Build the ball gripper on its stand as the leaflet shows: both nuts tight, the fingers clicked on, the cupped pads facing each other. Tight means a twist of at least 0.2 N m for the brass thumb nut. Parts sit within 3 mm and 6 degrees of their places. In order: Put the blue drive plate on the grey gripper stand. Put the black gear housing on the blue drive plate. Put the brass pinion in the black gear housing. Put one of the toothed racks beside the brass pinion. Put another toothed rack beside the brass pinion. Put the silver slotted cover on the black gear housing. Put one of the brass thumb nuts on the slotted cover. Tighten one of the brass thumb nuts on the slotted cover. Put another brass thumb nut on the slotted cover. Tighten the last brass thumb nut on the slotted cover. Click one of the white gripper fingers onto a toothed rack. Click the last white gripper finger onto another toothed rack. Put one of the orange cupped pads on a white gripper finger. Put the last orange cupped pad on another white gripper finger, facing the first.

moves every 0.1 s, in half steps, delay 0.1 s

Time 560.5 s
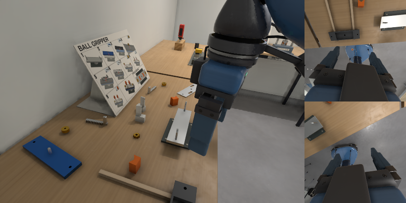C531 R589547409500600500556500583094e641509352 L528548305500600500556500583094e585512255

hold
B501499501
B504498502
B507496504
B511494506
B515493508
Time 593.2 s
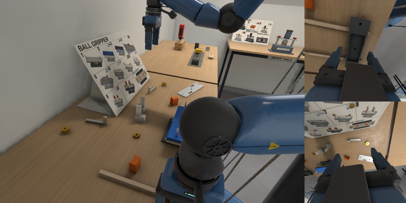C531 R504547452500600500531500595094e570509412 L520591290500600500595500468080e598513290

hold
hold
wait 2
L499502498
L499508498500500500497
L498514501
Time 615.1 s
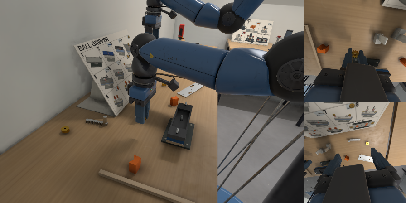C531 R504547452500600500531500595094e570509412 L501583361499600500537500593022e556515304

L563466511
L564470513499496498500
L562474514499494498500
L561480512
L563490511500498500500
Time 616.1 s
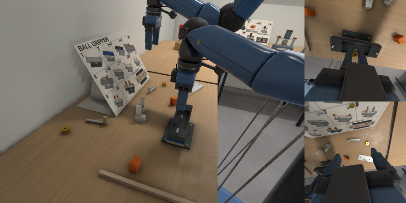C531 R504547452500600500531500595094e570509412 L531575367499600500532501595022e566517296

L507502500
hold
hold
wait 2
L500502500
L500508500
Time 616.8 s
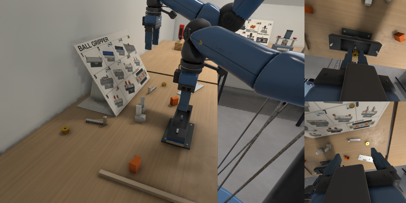C531 R504547452500600500531500595094e570509412 L532575367499600500532500595022e567517296

L500512500
L500516500
L501520502
L501520502
L503518501
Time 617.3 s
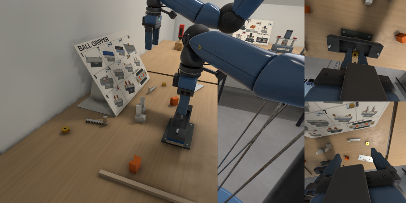C531 R504547452500600500531500595094e570509412 L532580368500600500532501595022e566517296

L501512502
L500506500
L500502500
hold
hold
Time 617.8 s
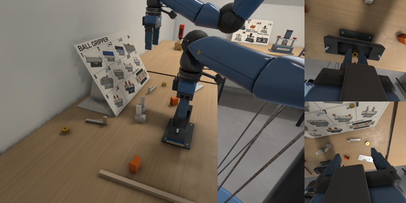C531 R504547452500600500531500595094e570509412 L532582368499600500532500595022e566517296

L500500500
L499502498
L499504498
L502504499
L502504499
L500504500
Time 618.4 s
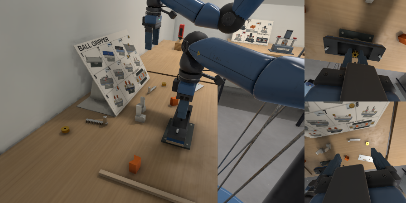C531 R504547452500600500531500595094e570509412 L532583368499600500532500595022e566517296

L500504500
L500506500
L500508500
L500508500
L500508500
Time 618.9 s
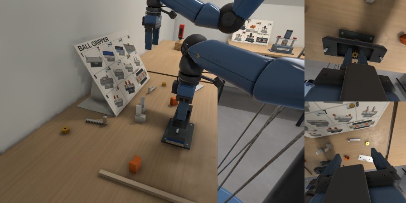C531 R504547452500600500531500595094e570509412 L532585368499600500532501595022e566517296

L500508500
L501506502
L501506502
L501506502
L500504500
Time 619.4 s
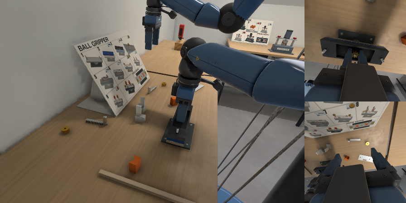C531 R504547452500600500531500595094e570509412 L532587368499600500532501595022e566517297

L500504500
L500504500
L500504500
L502504499
L500500500
hold
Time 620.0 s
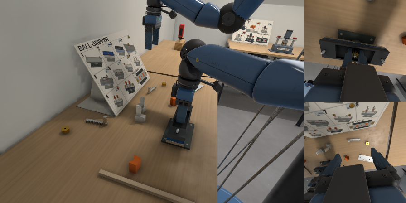C531 R504547452500600500531500595094e570509412 L532588368500600500532500595022e566517297

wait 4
L500500500500500500514
L502500499500500500510
hold
hold
L500498500
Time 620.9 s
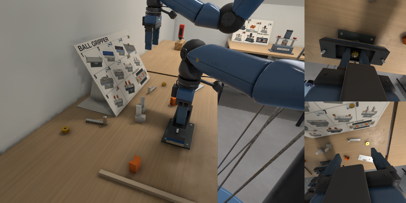C531 R504547452500600500531500595094e570509412 L532588368499600500532500595036e566517297

hold
hold
L500500500
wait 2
L500492500
L500484500
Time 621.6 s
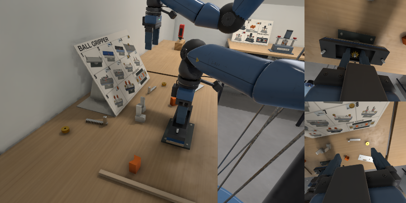C531 R504547452500600500531500595094e570509412 L532587368499600500532500595032e566517297

L499470498
L498458497502502499500
L489454498502508499500
L474458498499514498500
L460470498500524500500
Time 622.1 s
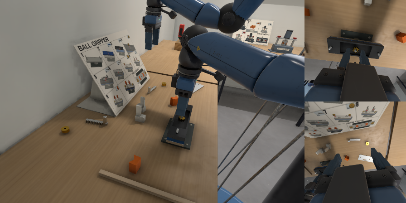C531 R504547452500600500531500595094e570509412 L529577367500600500538500593032e566517297

L449482495500532500500
L442486495498534501500
L439488495498536501500
L438490493500536500500
L440488492500536500500
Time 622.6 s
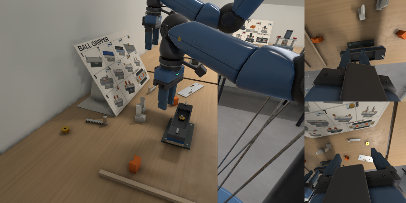C531 R504547452500600500531500595094e570509412 L513573365501600500566499575032e561516302

L441486491500536500500
L442488493498536501500
L441488494499536503500
L441488494501536502503
L442490493500536500500
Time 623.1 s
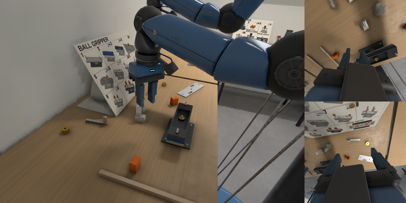C531 R504547452500600500531500595094e570509412 L496570363500600500588499548032e553514307

L442490493500536500500
L440492497501536502500
L439492502499536503500
L439494509498536501500
L438496519500536500500
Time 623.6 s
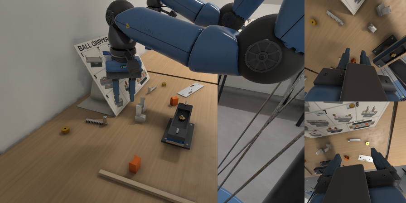C531 R504547452500600500531500595094e570509412 L479568363500600500599500515035e541510313

L437496528500536500500
L438498529500534500500
L446500524501528502500
L457498519501522502500
L473498513501516502500
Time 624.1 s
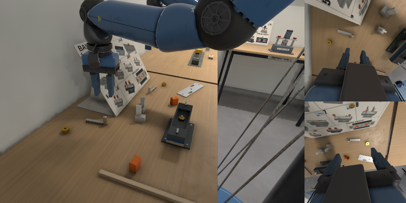C531 R503547452500600500531500595094e570509412 L464568370501600500599499485035e527500322

L485498510501510502500
L493500504
hold
hold
R500500500
R500508500e500510500 L502508499e500508500
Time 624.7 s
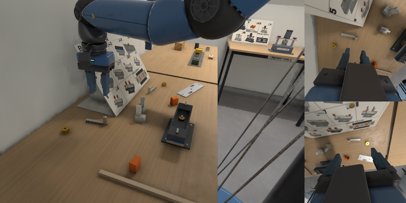C531 R504547452500600500531500595094e570509412 L461568371500600501598500481035e525499324

R500524500e500524500 L502524499e500524500
R502538499e500538500 L500538500e498536501
R500548500e502542499 L500548500e497540502
R500550500e502542499 L500548500e498538501
R500540500e500540500 L500540500e498538501
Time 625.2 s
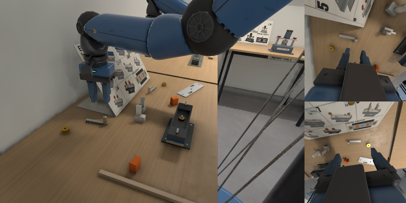C531 R504558452500600500531500595094e570518412 L462579371500600500598500481035e525508324

R500536500e500540500 L500536500e498538501
R500536500e500540500 L500536500e498538501
R502532499e500538500 L500532500e500540500
R500520500e498534501 L500520500e502536499
hold
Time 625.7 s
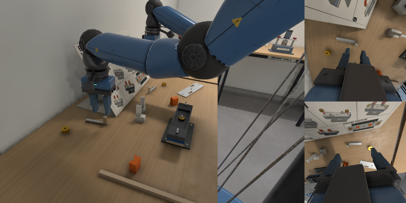C531 R504567452500600500531500595094e570529412 L461587371500600501598500481035e525518324

hold
hold
hold
R502500499
hold
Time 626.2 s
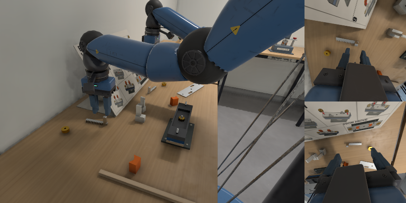C531 R504567452500600500531500595094e570529412 L461587371500600501598500481035e525519323

L501502502
L502506503
L502508503
L502508506
L501510509497500499500
L503510508
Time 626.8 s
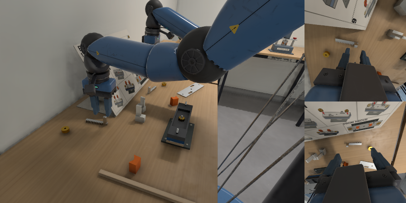C531 R504567452500600500531500595094e570529412 L462589373500600500598500481035e524517325

L503510508
L502508506
L502504503
hold
L500500500
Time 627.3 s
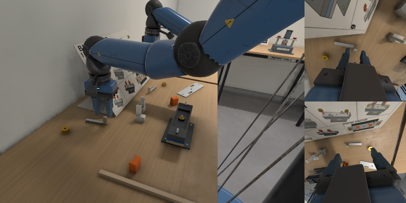C531 R504567452500600500531500595094e570529412 L462592374500600499598500481035e524516326

hold
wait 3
L502502499
L500504500500502500497
L500508500
L499512503501500502500
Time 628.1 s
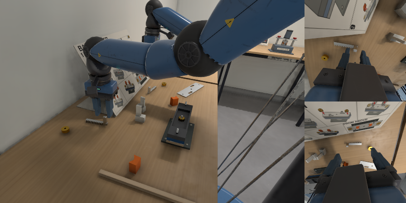C531 R504567452500600500531500595094e570529412 L462592374500600499598500480033e523516327

L499518503
L501520502500502500496
L500522500
L500520500
L500518500
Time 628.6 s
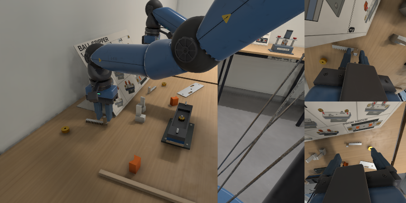C531 R504567452500600500531500595094e570529412 L462598375500600499598500480028e522514328

L502516499
L500510500
L500504500
hold
hold
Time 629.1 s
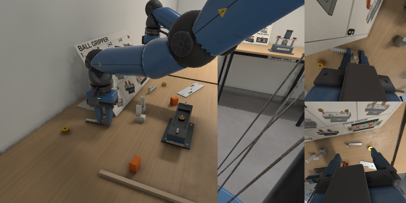C531 R504567452500600500531500595094e570529412 L462601375500600500598500480028e521513329

L500500500501500502472
hold
hold
hold
hold
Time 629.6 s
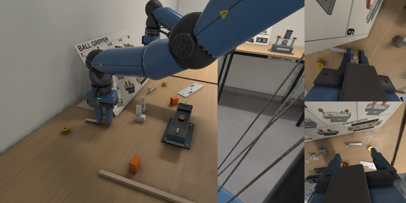C531 R504567452500600500531500595094e570529412 L462601375499600500598501480012e521513328

hold
hold
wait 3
L502492499
L501484497
L498472494500498500500
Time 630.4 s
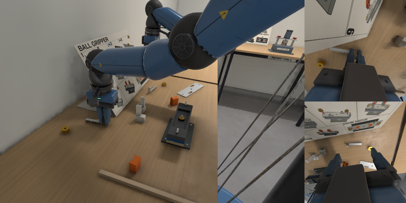C531 R504567452500600500531500595094e570529412 L462600375499600500598501480011e522515328

L501458490
L507446488501494497500
L515440483501490497500
L524438479500484500500
L534442475500478500500
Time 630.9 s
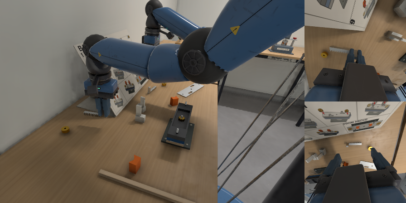C531 R504567452500600500531500595094e570529412 L464586371500600501599500486011e529521322

L541446475499476498500
L544452480499474498500
L549470491499470498500
L553486501499466498500
L556494508500464500500
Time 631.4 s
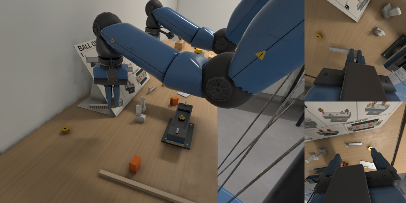C531 R504567452500600500531500595094e570529412 L476575366500600500599500512011e538528316

L558496512500464500500
L558498512499466498500
L558498512499464498500
L557498513500464500500
L558500512500464500500
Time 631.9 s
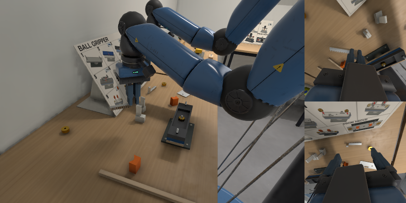C531 R504567452500600500531500595094e570529412 L492574370500600500589500545011e547532313

L558500512500464500500
L557500510500466500500
L556500508502466499500
L554498510502464499500
L556498508499464498500
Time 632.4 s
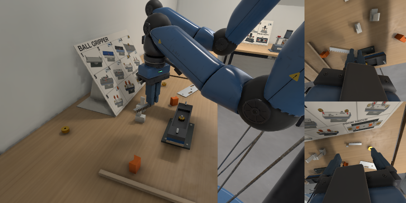C531 R504567452500600500531500595094e570529412 L508574373500600500569500572011e555534310

L557498510499464498500
L555498511500464500500
L555498511500466500500
L557508513500472500500
L552522513500478500500
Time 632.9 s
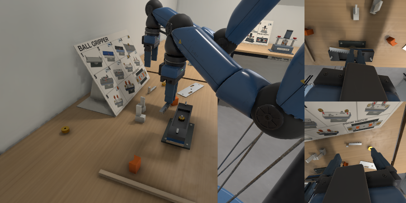C531 R504567452500600500531500595094e570529412 L524574376500600500541500591011e560535308

L535532510500484500500
L519534507502492499500
L509526503
L504516502
L501506502500500500500
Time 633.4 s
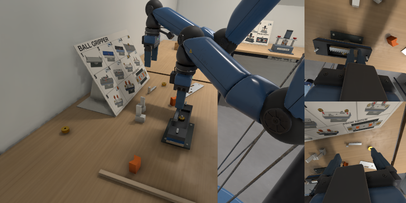C531 R504567452500600500531500595094e570529412 L531582378500600500532500595011e562536306

hold
hold
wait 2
L499500498
hold
L500502500
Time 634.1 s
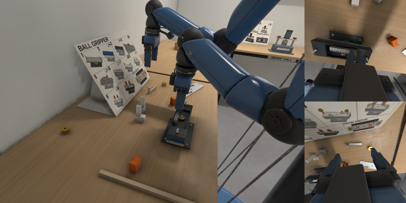C531 R504567452500600500531500595094e570529412 L531583378500600500532500595011e562536306

L500504500
L500504500
L500498500
hold
hold
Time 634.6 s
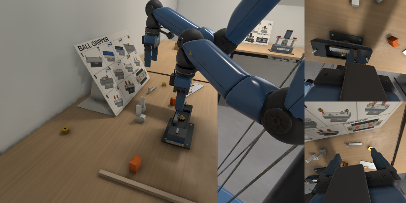C531 R504567452500600500531500595094e570529412 L531583378500600500532500595011e562536306

hold
hold
hold
hold
L502500499
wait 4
L500502500
L500504500
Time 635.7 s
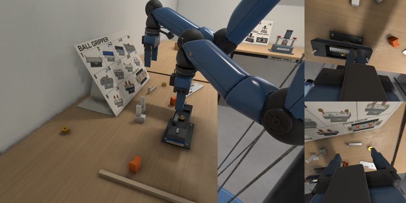C531 R504567452500600500531500595094e570529412 L531583378500600500532500595011e562536306

hold
L500502500
L500504500
L500504500
L502504499
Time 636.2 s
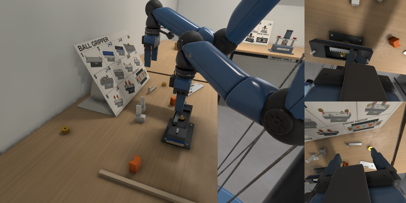C531 R504567452500600500531500595094e570529412 L531585378500600500532500595011e562536306

L502504499
L500504500
L500504500
L500502500
L500502500
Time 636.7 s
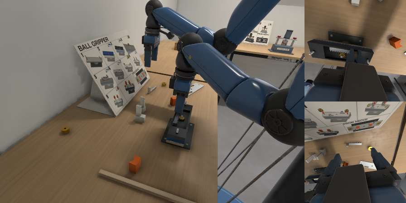C531 R504567452500600500531500595094e570529412 L531586378500600500532500595011e563536306

L500504500
hold
L500500500
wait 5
L500500500500500500514
L502500499500500500513
hold
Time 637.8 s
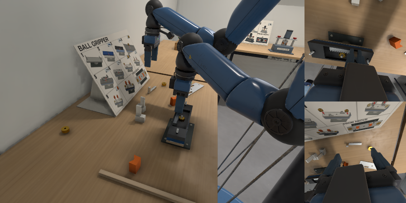C531 R504567452500600500531500595094e570529412 L531586378500600500532500595011e563536306

hold
hold
hold
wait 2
R501502497 L500494500
R501504497500502500493 L500486500
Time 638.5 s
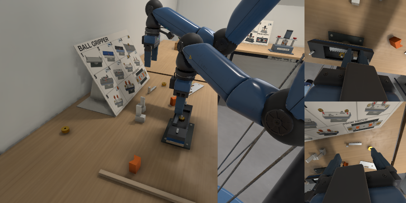C531 R504567452500600500531500595094e570529412 L531585378500600500532500595024e563536305

R500508493500504500500 L499470498
R501510490500504500484 L496458498
R500514486500504500500 L482458495
R499520484500506500475 L463464488500500500504
R499522484500508500500 L445474482500502500500
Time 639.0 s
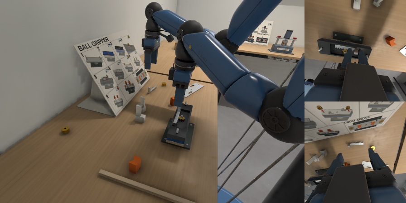C531 R504571449500600500535500594069e571530410 L527576377500600500532500595024e561535307

R499520484500508500491 L430486477500502500506
R499518484500508500500 L425490473498502501500
R499518484500508500492 L424490472498502501505
R499520484500508500500 L424492472
R499520484500506500493 L425492473500502500503
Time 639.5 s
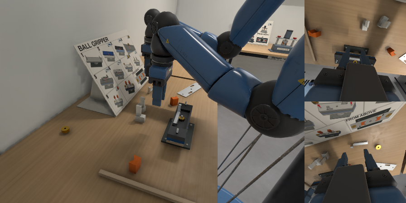C531 R503577444500600500543500590052e573531408 L506572369500600500533500594033e554534309

R500520486500506500500 L426490472
R499522488500506500495 L426488472499502503500
R499522491 L426488475
R500522493500502500497 L424488476500502500505
R499524496 L427490477500502500500
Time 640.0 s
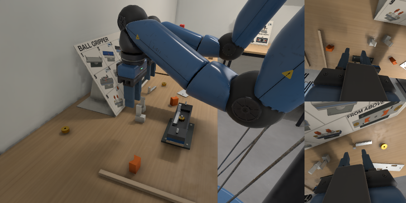C531 R503583441500600500546500589037e574532406 L486570362500600500535500594041e544531312

R499526496500502500500 L429492475
R501524497 L426492475498502501500
R501524497500500500497 L429492475498502501504
R500520500 L440492478501502502500
R500516500 L453496483
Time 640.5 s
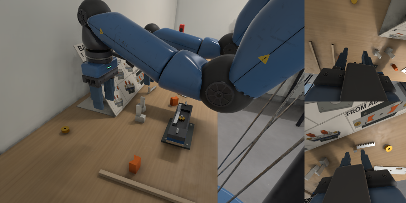C531 R503590441500600500547500588034e574532406 L466568355500600500537500593045e532526314

R500510500 L469496489
R500506500 L482496495
L491498497
hold
hold
